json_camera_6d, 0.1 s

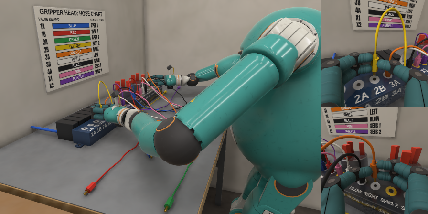R -66 -134 1320, -100 4 0, -2 -37 93, 7, tips 0 -12 130, 12 12 131, -12 12 131. L -227 1 926, -70 -20 68, 71 -22 67, 7, tips 0 13 130, 12 -11 131, -12 -12 131. Base. Camera 391, -1 -95 -32
{"right": {"position": [-0.066, -0.134, 1.320], "rotation": [-0.039, -0.926, -0.374, -0.021, -0.374, 0.927], "gripper": 0.007, "thumb": [0.000, -0.012, 0.130], "index": [0.012, 0.012, 0.131], "middle": [-0.012, 0.012, 0.131]}, "left": {"position": [-0.227, 0.001, 0.926], "rotation": [-0.012, -0.955, -0.297, 0.710, -0.217, 0.670], "gripper": 0.007, "thumb": [0.000, 0.013, 0.130], "index": [0.012, -0.011, 0.131], "middle": [-0.012, -0.012, 0.131]}, "base": [0.000, 0.000, 0.000]}

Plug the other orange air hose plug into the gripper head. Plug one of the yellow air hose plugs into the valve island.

{"right": {"position": [-0.066, -0.131, 1.322], "rotation": [-0.042, -0.927, -0.374, -0.020, -0.373, 0.927], "gripper": 0.000, "thumb": [0.000, 0.005, 0.118], "index": [0.012, -0.003, 0.122], "middle": [-0.012, -0.002, 0.122]}, "left": {"position": [-0.227, 0.005, 0.927], "rotation": [-0.012, -0.955, -0.296, 0.710, -0.217, 0.670], "gripper": 0.000, "thumb": [0.000, -0.004, 0.118], "index": [0.012, 0.004, 0.122], "middle": [-0.012, 0.002, 0.123]}, "base": [0.000, 0.000, 0.000]}
